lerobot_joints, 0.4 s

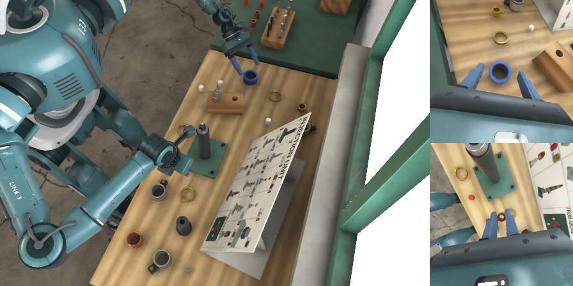R joints 71 40 -82 113 -102 72 -8, 414 -63 155, 7 34 -94, 98 -19 1, 17. L joints 42 85 -82 90 -21 18 -90, 449 454 60, 65 -37 -67, -50 -86 -1, 73. Torso joints 406. Base. Camera 682 -443 1032, -20 47 -86, 93 36 -2
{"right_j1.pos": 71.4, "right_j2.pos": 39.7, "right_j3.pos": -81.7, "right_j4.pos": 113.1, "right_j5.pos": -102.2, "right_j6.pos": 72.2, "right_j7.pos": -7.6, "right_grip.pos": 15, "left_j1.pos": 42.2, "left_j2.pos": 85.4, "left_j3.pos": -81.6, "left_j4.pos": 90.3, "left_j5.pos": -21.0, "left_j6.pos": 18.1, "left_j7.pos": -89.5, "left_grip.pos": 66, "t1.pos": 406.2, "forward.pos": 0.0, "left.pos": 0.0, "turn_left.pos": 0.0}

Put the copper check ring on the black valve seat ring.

{"right_j1.pos": 79.3, "right_j2.pos": 25.7, "right_j3.pos": -78.0, "right_j4.pos": 104.1, "right_j5.pos": -93.7, "right_j6.pos": 79.9, "right_j7.pos": -11.8, "right_grip.pos": 0, "left_j1.pos": 42.2, "left_j2.pos": 85.4, "left_j3.pos": -81.5, "left_j4.pos": 90.2, "left_j5.pos": -20.9, "left_j6.pos": 18.1, "left_j7.pos": -89.6, "left_grip.pos": 66, "t1.pos": 406.2, "forward.pos": -0.2, "left.pos": -0.1, "turn_left.pos": 0.0}
